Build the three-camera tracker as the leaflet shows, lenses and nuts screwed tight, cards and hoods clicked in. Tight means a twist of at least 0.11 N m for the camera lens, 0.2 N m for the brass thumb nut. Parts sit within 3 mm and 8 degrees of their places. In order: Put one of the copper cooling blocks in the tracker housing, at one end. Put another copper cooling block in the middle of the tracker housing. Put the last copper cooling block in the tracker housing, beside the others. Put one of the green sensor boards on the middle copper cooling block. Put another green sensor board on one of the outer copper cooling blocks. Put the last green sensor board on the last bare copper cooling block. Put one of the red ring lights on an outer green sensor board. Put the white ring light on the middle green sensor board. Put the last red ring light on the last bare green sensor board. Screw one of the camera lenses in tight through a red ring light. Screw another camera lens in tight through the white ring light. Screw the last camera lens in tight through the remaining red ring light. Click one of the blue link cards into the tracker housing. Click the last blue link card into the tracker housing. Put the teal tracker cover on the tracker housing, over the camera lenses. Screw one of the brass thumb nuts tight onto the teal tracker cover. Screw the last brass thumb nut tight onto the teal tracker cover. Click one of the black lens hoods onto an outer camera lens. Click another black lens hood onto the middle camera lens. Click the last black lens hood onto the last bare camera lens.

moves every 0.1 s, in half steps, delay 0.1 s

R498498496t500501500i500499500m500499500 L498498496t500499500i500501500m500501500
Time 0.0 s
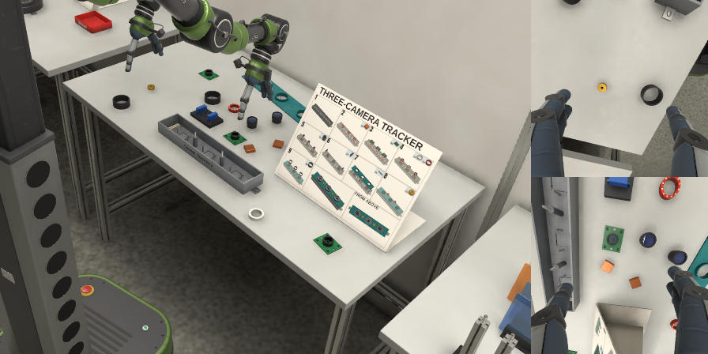C540 R509748631500600500554500584126t500425646i512574647m488574647e474662577 L415748690500600500446500416126t500575645i512426647m488426647e381662636

R499506502506514492500t500509500i500491500m500491500 L488506503504484498500t500491500i500509500m500509500
R501518511513538480500t500512500i500488500m500488500 L469522513514458496500t500488500i500512500m500512500
R498528516519566469500t500511500i500489500m500489500 L445534520518428494500t500489500i500511500m500511500
R490530515525590466500t500510499i500490499m500490499 L427542521521406493500t500489500i500511500m500511500
R478524508527606470500t500511500i500489500m500489500 L414540511516390493500t500489500i500511500m500511500
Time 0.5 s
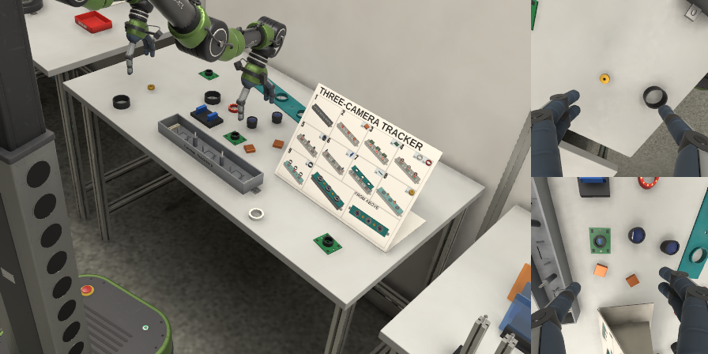C540 R509752633512599505571487569106t500438646i512561647m488561647e472666573 L410752693501600507470507405107t500563646i512439647m488439647e377666634

R464516497526614480500t500511500i500489500m500489500 L408536496511384493500t500489500i500511500m500511500
R448506484525618492500t500512500i500488500m500488500 L409526479502380491500t500489500i500511500m500511500
R433498475522620505500t500511500i500489500m500489500 L412518463492380491500t500489500i500511500m500511500
R415488465519620518500t500511500i500489500m500489500 L421510452485388490500t500489500i500511500m500511500
R398480462516618531500t500502500i500498500m500498500 L434502445480402489500t500489500i500511500m500511500
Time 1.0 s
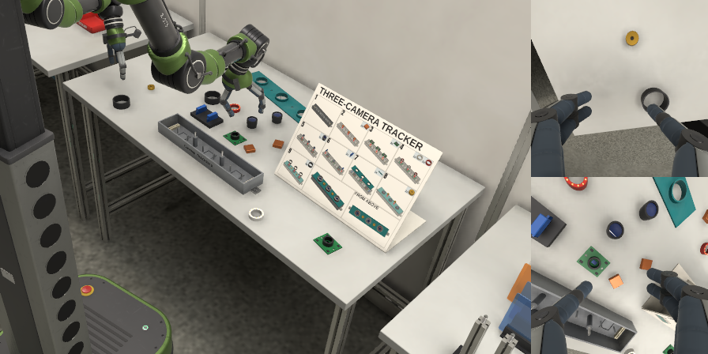C540 R501754632527596504596473493072t500455646i512544647m488544647e460679557 L392759691498600510550509414074t500546646i512455647m488455647e360678622

R389472460513608538500t500510499i500492499m500492499 L455498454483428492500t500499500i500501500m500501500
R389466463509594543500t500501500i500499500m500499500 L475498470489458494500t500493499i500506499m500506499
R413470471507568536500t500509498i500493499m500493499 L490498487t500496500i500504500m500504500
R448480484504540524500t500501500i500499500m500499500 Lt500493499i500505499m500505499
Rt500508499i500494500m500494500 Lt500485497i500512498m500512498
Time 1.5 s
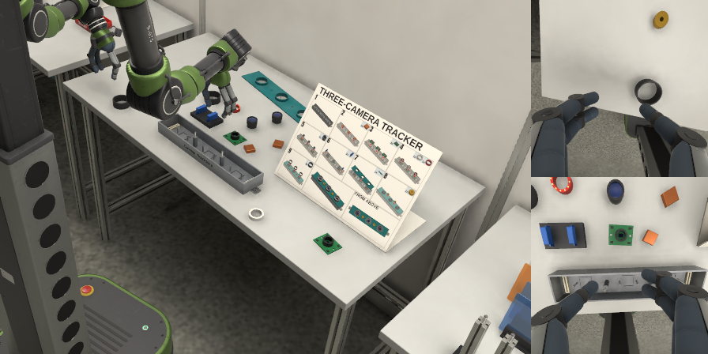C540 R479749625503600500573497432056t500464645i512537646m488537646e449687538 L385759684501600500580500440055t500536646i512464647m488464647e352683612

Rt500498501i500500501m500500501 Lt500495499i500504500m500504500
Ri500501500m500501500 Lt500503501i500499501m500499501
R498500496i500502500m500502500
hold
hold
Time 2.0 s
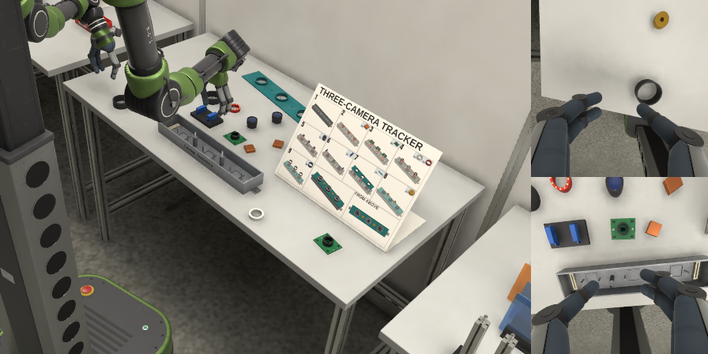C540 R478748625500600500570500428056t500463646i512536647m488536647e448687536 L385759684500600500580500440049t500533646i512467647m488467647e352683612

R498498496 L498498496
R499498494 L498496496
hold
hold
L500498497
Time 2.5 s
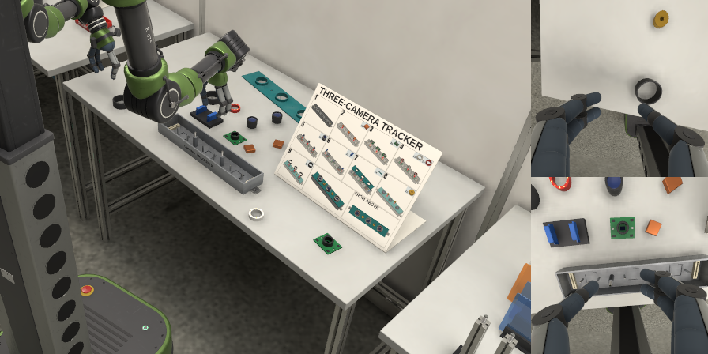C540 R478748624500600500570500429057t500463646i512536647m488536647e447687536 L385759683500600500580500440051t500534646i512467647m488467647e352684611

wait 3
B505499498
B512498495
B520498492
B528497490
B535495487
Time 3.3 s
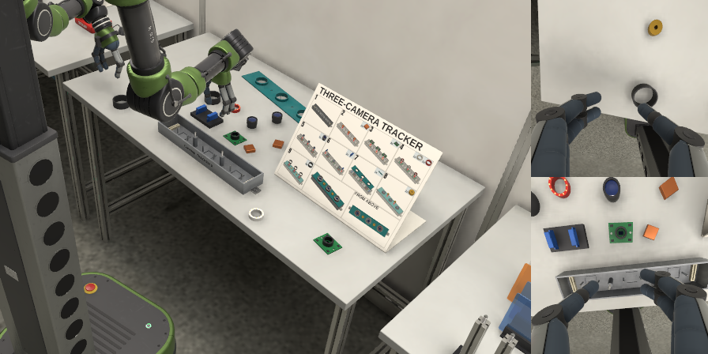C540 R482748626501600500569500428057t500463646i512536647m488536647e451687539 L389758686501600500579500439051t500534646i512467647m488467647e356683616

B540494484
B545494482
B549493481
B552493480
B554492479
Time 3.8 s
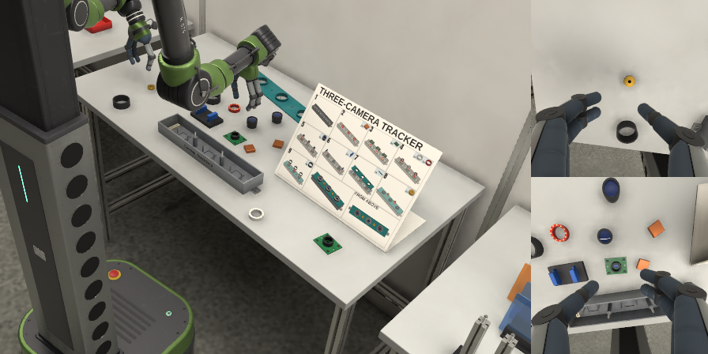C540 R503748637500600500564500423057t500463646i512536647m488536647e466687552 L414759704501600500576500434051t500534646i512467647m488467647e377683634

B554492478
B553492479
B551493480
B548494481
B543494483
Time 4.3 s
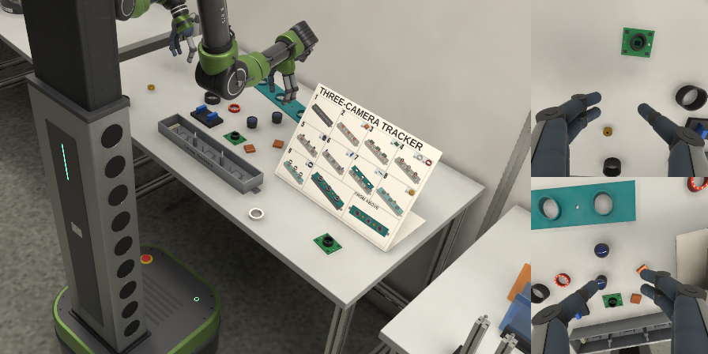C540 R531748650500600500558500419057t500463646i512536647m488536647e487687567 L448759723500600500570500429051t500534646i512467647m488467647e405684656

B538495485
B532496487
B525497490
B518497493
B510498496
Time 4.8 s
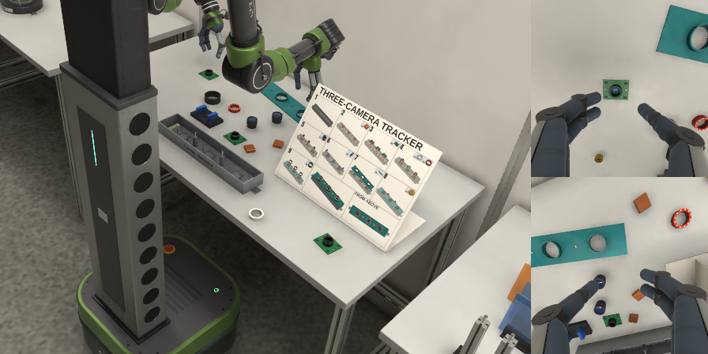C540 R550748656500600500553500415057t500463646i512536647m488536647e501688576 L471759734500600500566500425051t500534646i512467647m488467647e424684670

hold
hold
hold
hold
hold
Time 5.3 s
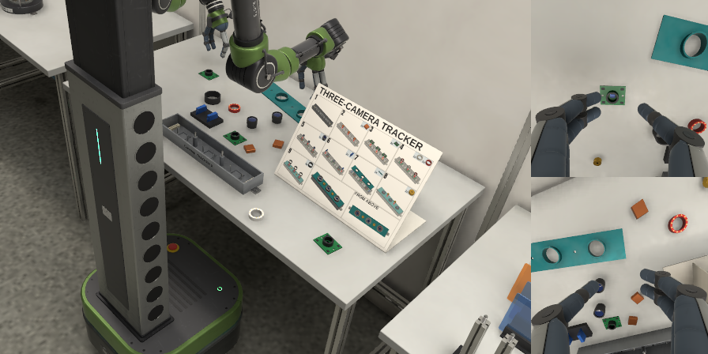C540 R552748656500600500553500415057t500463646i512536647m488536647e503688577 L474758735501600500566500424051t500534646i512467647m488467647e427684671

hold
hold
hold
hold
hold
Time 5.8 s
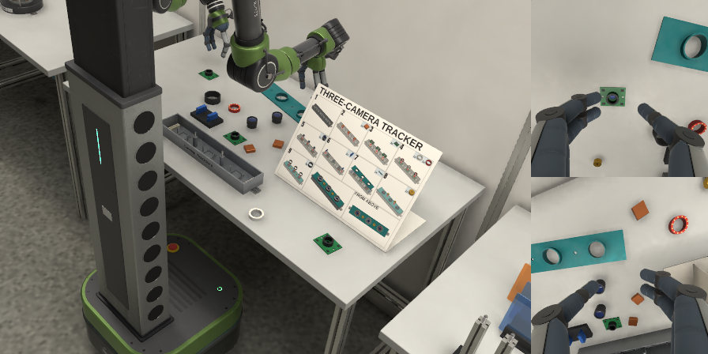C540 R552748657500600500553500415057t500463646i512536647m488536647e503687577 L474759735500600500566500424051t500534646i512467647m488467647e427684671

hold
hold
hold
E507502
E528509
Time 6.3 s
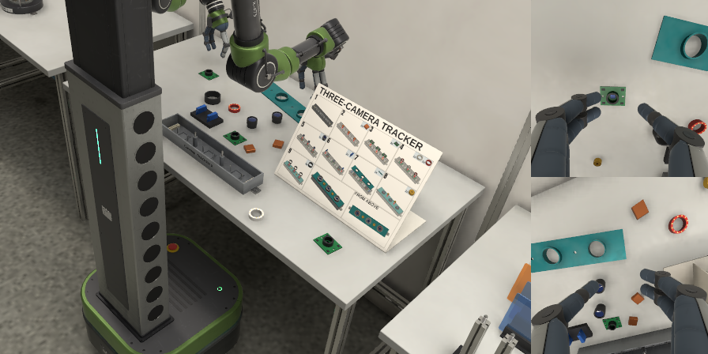C540 R552748657500600500553500415057t500463646i512536647m488536647e503687577 L474759735500600500566500424051t500534646i512467647m488467647e427684671

E554517
E571523
E565521
E542514
hold
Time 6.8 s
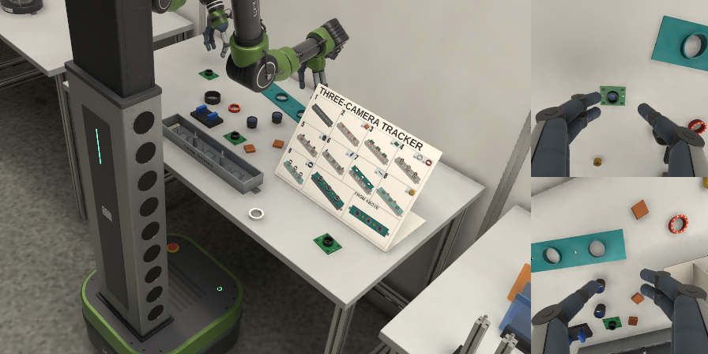C540 R552748657500600500553500415057t500463646i512536647m488536647e503687577 L474759735501600500566500424051t500534646i512467647m488467647e427684671

hold
hold
hold
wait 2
R540498503500518500500
R583500507500538500500
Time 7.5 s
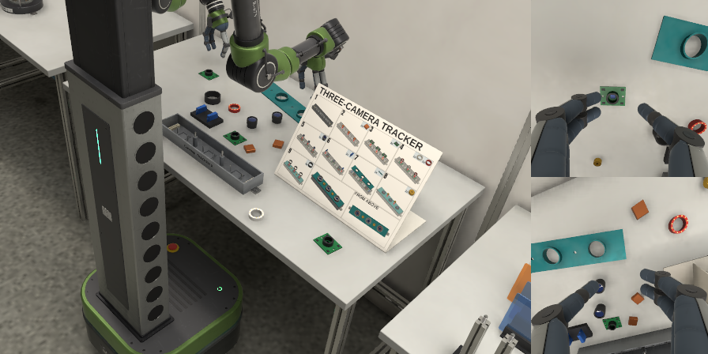C540 R552748657500600500553500415057t500463646i512536647m488536647e503687577 L474759735500600500566500424051t500534646i512467647m488467647e427684671

R626506513500566500500
R643520513500584500500
R633556511500594500500
R607588509501594499500
R569602504501578499500
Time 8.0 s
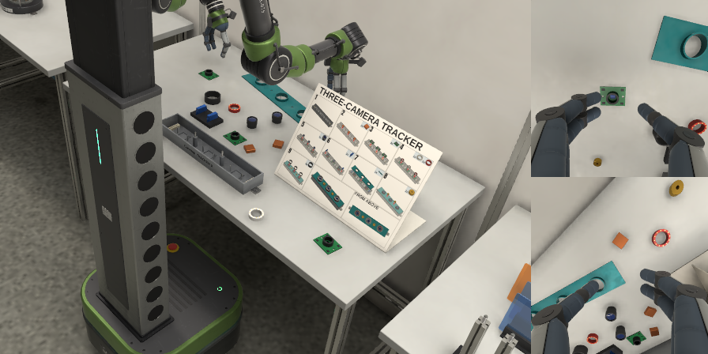C540 R575752659499600499511499401057t500463646i512536647m488536647e514684584 L474759735500600500566500424051t500534646i512467647m488467647e427684671

R537592500501556496500
R514562500501532496500
R501532499
hold
hold
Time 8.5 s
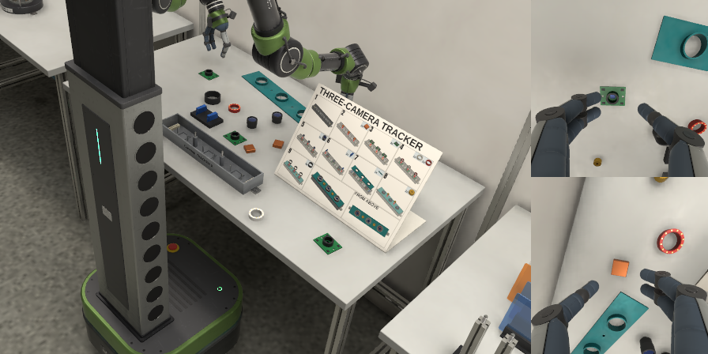C540 R584768660499600500474500403057t500462646i512536647m488536647e519682589 L474759735500600500566500424051t500534646i512467647m488467647e427684671

hold
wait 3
R500498500
hold
hold
hold
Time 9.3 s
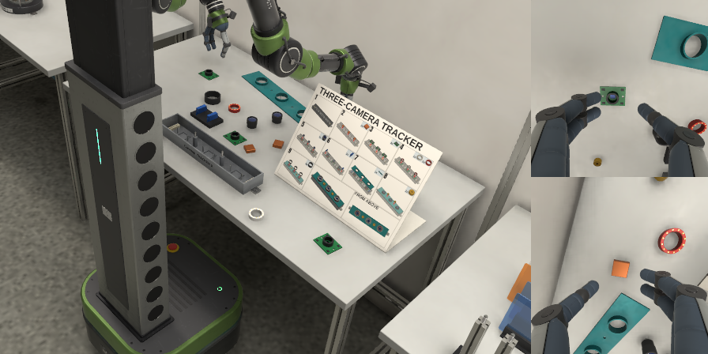C540 R584768660500600500473500404057t500462646i512536647m488536647e519682589 L474759735500600500566500424051t500534646i512467647m488467647e427684671

Rm500495500
hold
hold
hold
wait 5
R497518497t500505500i500495500m500495500
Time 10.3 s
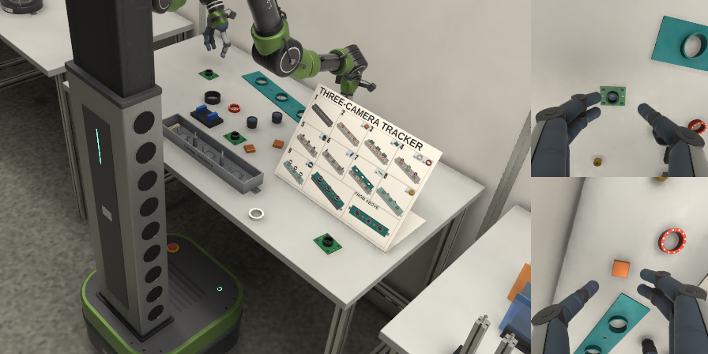C540 R584768660500600500473500404054t500462646i512536647m488532647e519682589 L474759735500600500566500424051t500534646i512467647m488467647e427684671

R497540497500498500500
R497554497t500505500i500495500m500495500
R497556497500498500500t500505500i500495500m500495500
R497548497500498500500t500505500i500495500m500495500
R497536497t500505500i500495500m500495500
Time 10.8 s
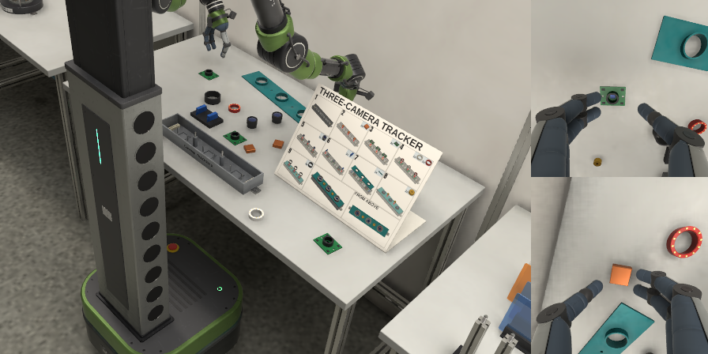C540 R584776660500600500474500403043t500468646i512531647m488526647e522680592 L474759735500600500566500424051t500534646i512467647m488467647e427684671

R499520496t500506500i500495500m500495500
Rt500506500i500495500m500495500
R499504496t500505500i500495500m500495500
Rt500506500i500495500m500495500
Rt500501500i500499500m500495500
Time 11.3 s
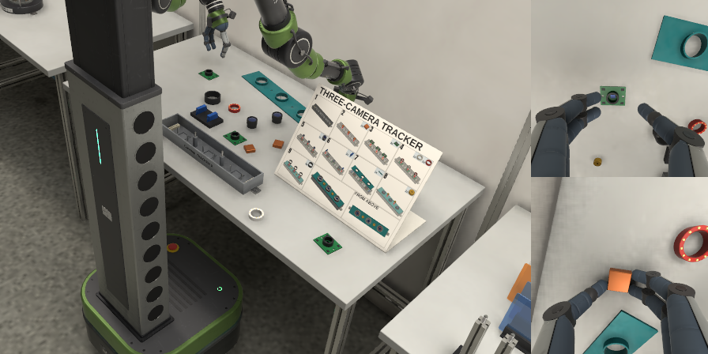C540 R584780660500600500474500403030t500475646i512525647m488519647e525678594 L474759735501600500566500424051t500534646i512467647m488467647e427684671

Rt500506498i500496499m500497499
Rt500511496i500492497m500493497
R497504497t500516495i500489497m500490496
Rt500514495
Rm500489496
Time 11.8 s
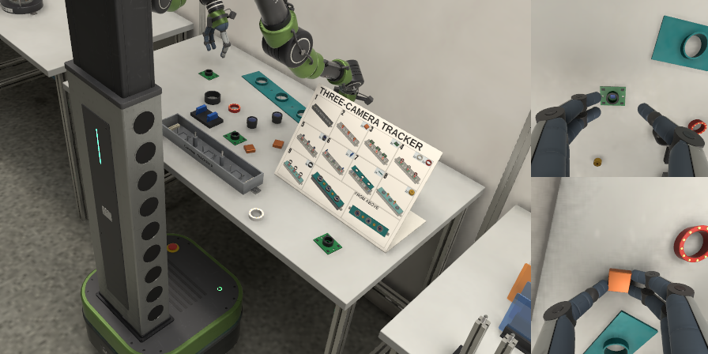C540 R584780660500600500474500403026t500477645i512523646m488518646e525678594 L474759735501600500566500424051t500534646i512467647m488467647e427684671

R497494497
R497480497
R489456497500496500500
R475428497500490500500
R438420494500482500500
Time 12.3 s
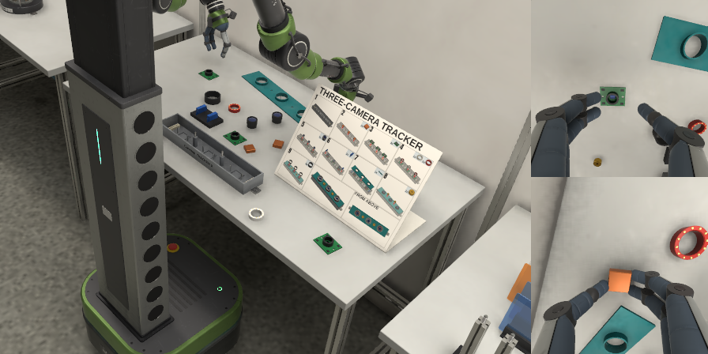C540 R583777660500600500476500403026t500478645i512523646m488518646e523679593 L474759735500600500566500424051t500534646i512467647m488467647e427684671

R393430494500472500500
R353454489500464500500
R332476481499458501500
R325490474499454501500
R323496467499450501500
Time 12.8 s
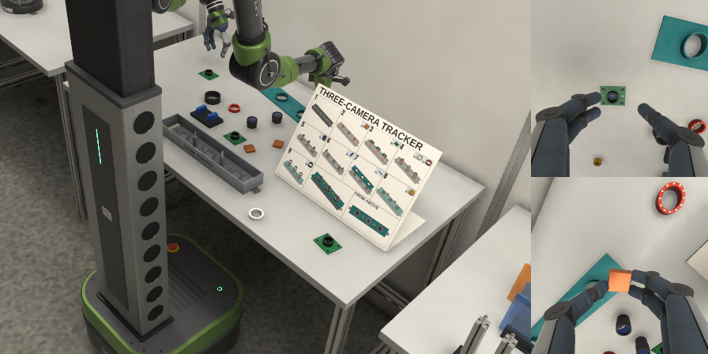C540 R559766658501600500497500400026t500478645i512523646m488518646e505687579 L474759735500600500566500424051t500534646i512467647m488467647e427684671

R323498462500448503500
R323500456500446503500
R323500453500446503500
R325500452501444501500
R326500450501444501500
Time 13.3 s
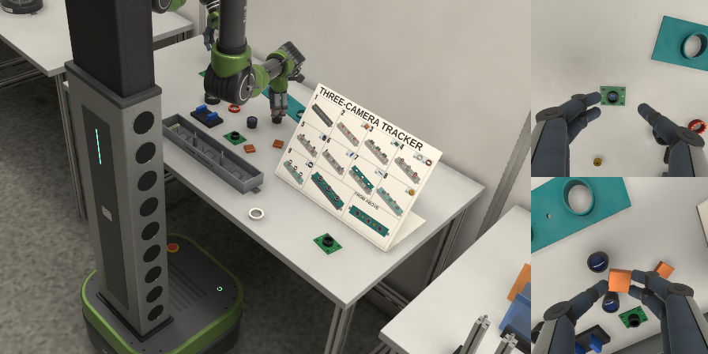C540 R522766651501600499534499406026t500478645i512523646m488518646e490689562 L474759735500600500566500424051t500534646i512467647m488467647e427683671

R326500448500446500500
R326500448499448501500
R326500448499448501500
R328502449500452503500
R326504448500454503500
